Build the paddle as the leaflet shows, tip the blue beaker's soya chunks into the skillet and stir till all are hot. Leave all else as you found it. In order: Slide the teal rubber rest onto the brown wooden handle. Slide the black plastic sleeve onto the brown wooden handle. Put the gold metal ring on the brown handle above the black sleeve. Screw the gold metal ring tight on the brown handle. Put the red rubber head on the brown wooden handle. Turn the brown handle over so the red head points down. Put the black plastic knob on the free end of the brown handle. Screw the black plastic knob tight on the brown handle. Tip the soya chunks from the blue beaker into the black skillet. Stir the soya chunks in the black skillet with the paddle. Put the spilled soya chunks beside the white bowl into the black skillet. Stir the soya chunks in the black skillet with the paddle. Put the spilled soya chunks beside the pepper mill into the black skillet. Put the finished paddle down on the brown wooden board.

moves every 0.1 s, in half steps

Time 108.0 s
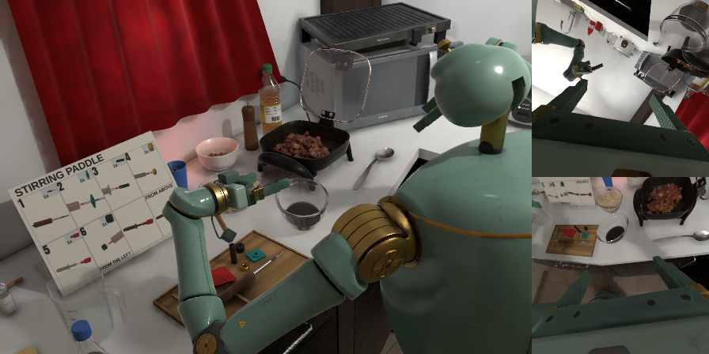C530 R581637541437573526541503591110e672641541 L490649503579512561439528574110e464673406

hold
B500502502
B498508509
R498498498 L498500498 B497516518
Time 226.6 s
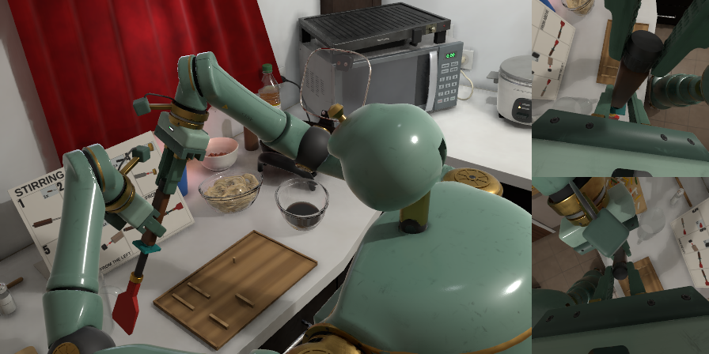C530 R441622456459589480443492582024e513622488 L434643455524586545570516430026e426633368

R502498498456592479500
R502498498456592479500
R502498498456592479500
R502498498456590479500
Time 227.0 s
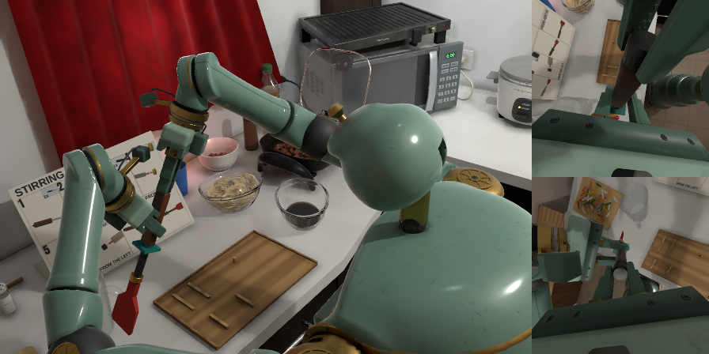C530 R441622456459589481520530593024e517617491 L434643455524586544570516430026e426632368

R502498498456590477500
R502498496456592477500
R502498496456592479500
R502498496456592479500
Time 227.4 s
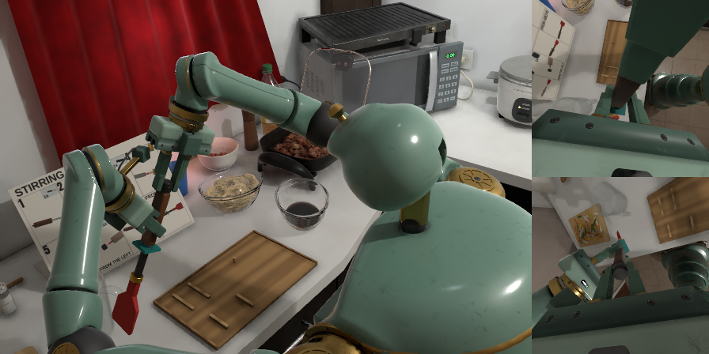C530 R441623456459589480577545546024e520612493 L434643455524586545570516430026e426633368

R502498498456590479500
R502498498458590479500
R502498498456592477500
R502498496456592477500
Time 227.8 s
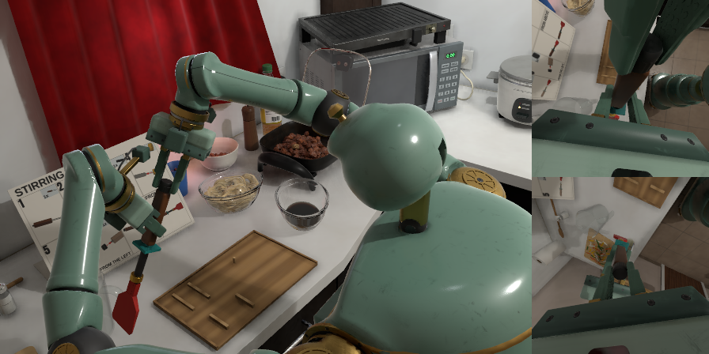C530 R441623456459589480589535471024e523606494 L434643455525586545570516430026e426633368

R502496496456592477500
R502498496456590477500
R502498496456590479500
R502498496456590477500
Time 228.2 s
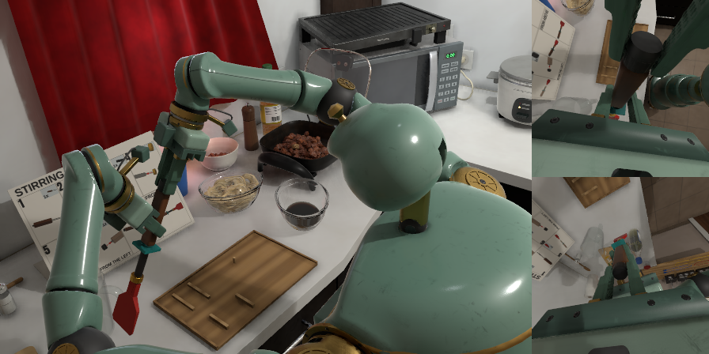C530 R441623456459589481550504413024e526600494 L434643455525586545570516430026e426633368

R502496496456590477500
R502498496456592477500
R502498494454592479500
R502498494454590479500
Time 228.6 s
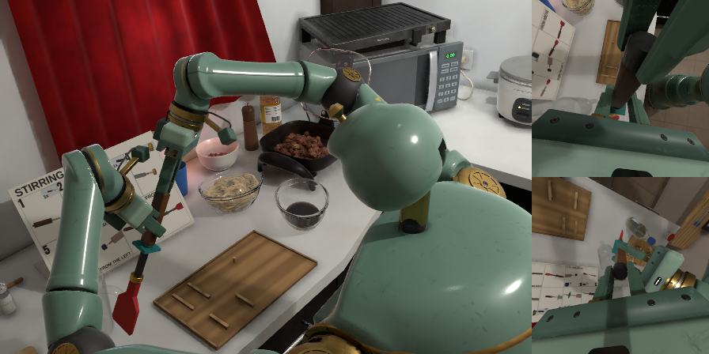C530 R441623456459589481481472406024e529594493 L434643455525586545570516430026e426633368

R502496494454590479500
R502496494456590479500
R502498494456590479500e506486494
R502498496454592479500e502496500
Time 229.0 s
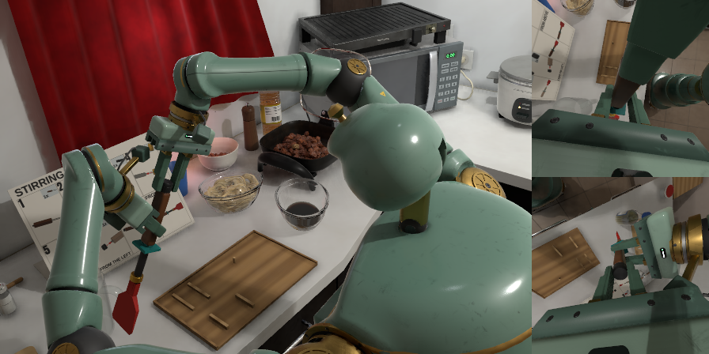C530 R441623456459589481429456444024e531590490 L434643455525586545569516430026e426632368

R500498498456588479515
R500496498472558486512
R500498498490520496500
R502498500514468510500
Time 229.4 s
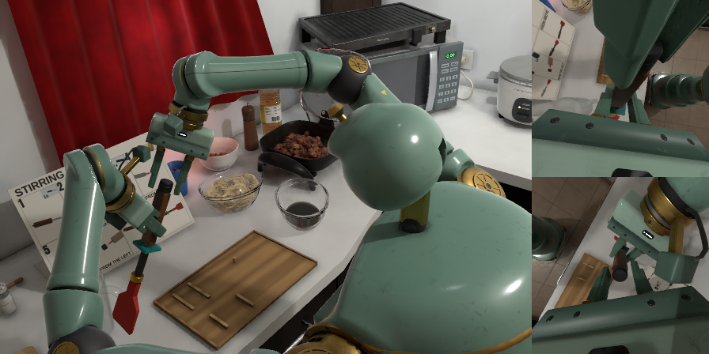C530 R441622455460589480409458497037e531588489 L434643455524586545570517430026e426633368

R502500502534426519500
R502500502542408523500
R502500500544404523500
R502498498546404523500
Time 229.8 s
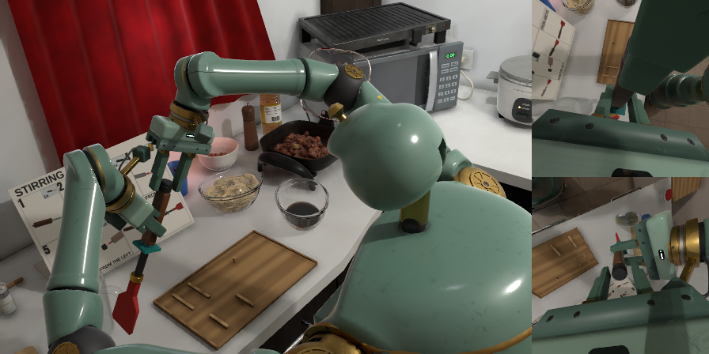C530 R441622456459589480438457434037e529594493 L434643455524586545570516430026e426633368

R500498498546404523500
R500500498544404523500
R502500500544406523500
R502500500544406523500
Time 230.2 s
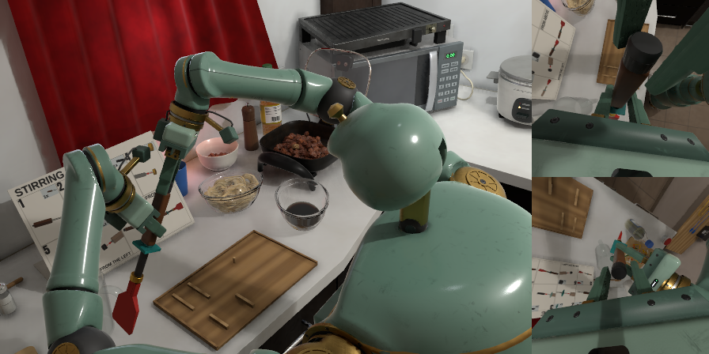C530 R441622455459589480497477403037e526601494 L434643455524586545570516430026e426633368

R502500500544404523500
R500500500544404523500
R500500500546406523500
R502500498546406523500
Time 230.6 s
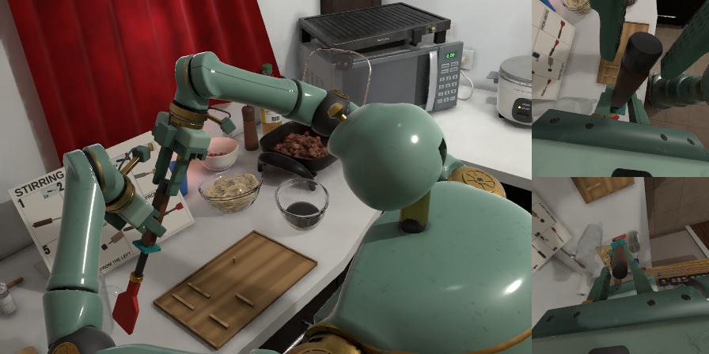C530 R441622456459589480570517431037e522607494 L434643455524586545570516430026e426633368

R502500498544404523500
R502498500544404523500
R502500500544404523500
R500500500544404523500
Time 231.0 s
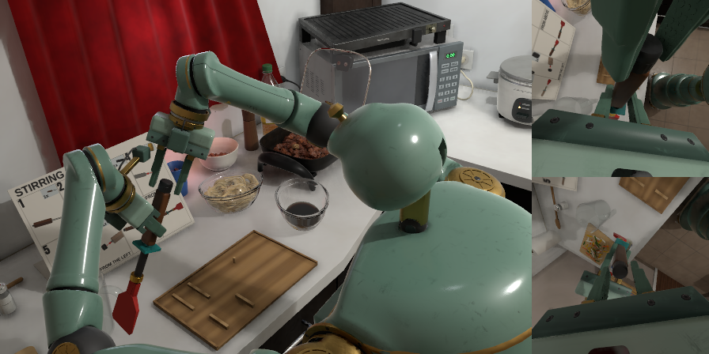C530 R441622456459589479591542504037e519613493 L434643455524586545570516430026e426633368

R500500500546406523500
R502500498546406523500
R502500498544404523500
R502498500544404523500
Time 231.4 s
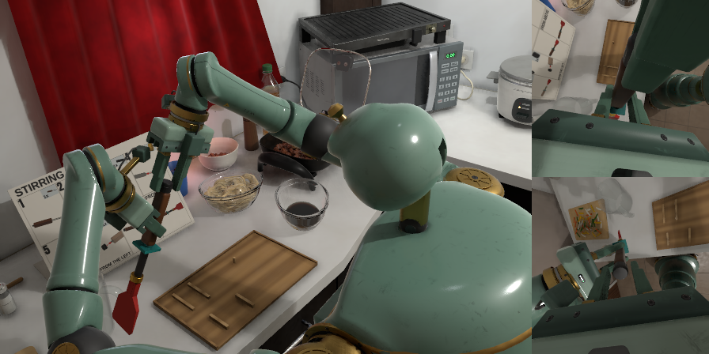C530 R441622456459589480561543567037e516618491 L434643455524586545570516430026e426633368

R500500500544406523500
R500500500544404523500
R502500500544404523500
R502500498544406523500
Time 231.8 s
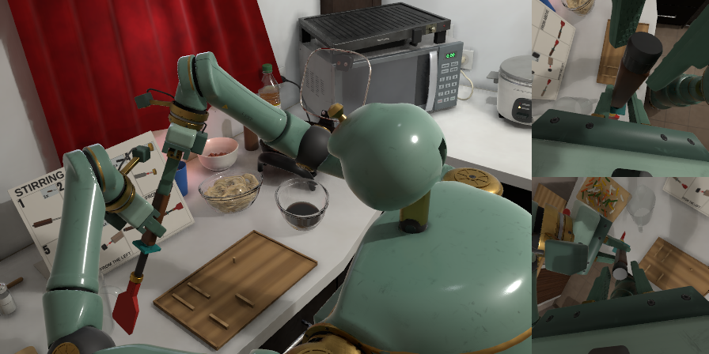C530 R441622456459589480483515598037e513623488 L434643455524586545570516430026e426633368

R502498498542410521463e496504494
R502498498528440514500
R502498500508480506500
R502500498486528494500
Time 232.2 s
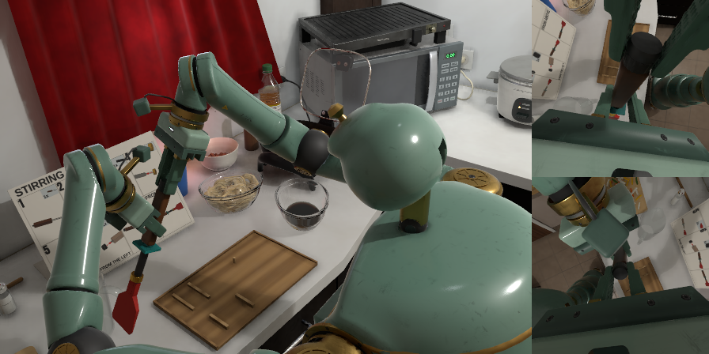C530 R441622456459589480443492582024e512624487 L434643455524586545570517431026e426633368

R502498498470566485500
R502498498462584481500
R502498500462582481500
R502498500476552486500 L500498500502496502500
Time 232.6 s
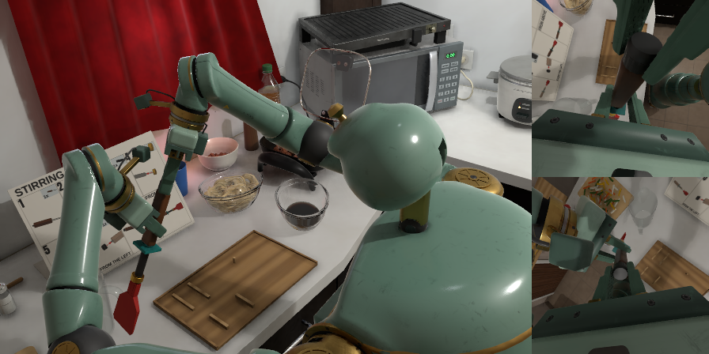C530 R441623455459589480486515598024e515620490 L434643455525586544569516429026e426632369

R500498500490520494500
hold
hold
R502498500498502500519
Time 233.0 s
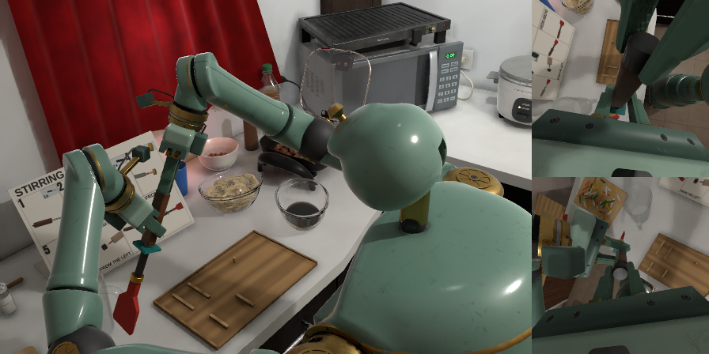C530 R441623456460589480501522598024e515619490 L434643455525586544570516430026e426632368

hold
hold
hold
hold
hold
